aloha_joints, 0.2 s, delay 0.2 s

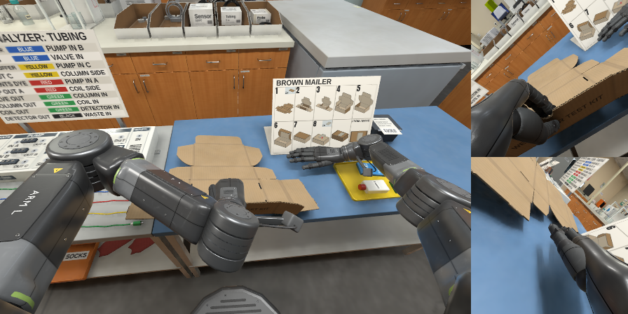R joints 60 38 -67 29 134 -76 -106, 551 -329 792, 8 31 -95, 24 92 32, 30, tips 56 104 75, 27 144 97, 5 153 102, -18 145 98, -40 121 88. L joints 81 10 -96 134 36 -115 114, 321 -15 955, 16 0 -99, -99 0 -16, 0, tips 17 -38 124, 25 -50 126, 4 -51 125, -13 -49 123, -28 -49 109. Torso joints 309. Base. Head -3 46. Camera 87 -6 1399, 67 -3 -74, -5 -100 0
[1.417, 0.180, -1.673, 2.338, 0.626, -2.012, 1.988, 0.00, 0.017, -0.038, 0.124, 0.025, -0.050, 0.126, 0.004, -0.051, 0.125, -0.013, -0.049, 0.123, -0.028, -0.049, 0.109, 1.044, 0.670, -1.171, 0.510, 2.343, -1.333, -1.844, 0.31, 0.056, 0.104, 0.075, 0.027, 0.144, 0.097, 0.005, 0.153, 0.102, -0.018, 0.145, 0.098, -0.040, 0.121, 0.088, 0.309, 0.000, 0.000, 0.000, -0.050, 0.801]

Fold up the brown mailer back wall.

[1.429, 0.187, -1.671, 2.347, 0.638, -2.003, 1.997, 0.00, 0.015, -0.061, 0.114, 0.020, -0.038, 0.121, 0.004, -0.050, 0.124, -0.012, -0.045, 0.121, -0.027, -0.048, 0.109, 1.045, 0.677, -1.171, 0.527, 2.342, -1.327, -1.835, 0.31, 0.056, 0.104, 0.075, 0.026, 0.144, 0.097, 0.005, 0.153, 0.102, -0.018, 0.145, 0.097, -0.040, 0.123, 0.085, 0.307, 0.000, 0.000, 0.000, -0.052, 0.800]
